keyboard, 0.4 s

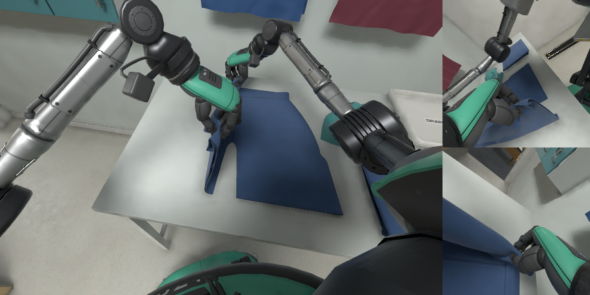R 68 424 589, 6 99 8, -88 1 48, 0, tips 15 41 122, 19 57 126, 4 56 125, -12 51 122, -28 52 109. L 5 305 257, 2 100 -1, -100 2 4, 0, tips 14 -40 123, 18 -55 126, 3 -54 126, -13 -49 122, -28 -50 109. Base. Head -20 49. Camera 507, 3 81 58, 100 -4 0

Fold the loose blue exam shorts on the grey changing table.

R> x1 B -39 -66 0.0
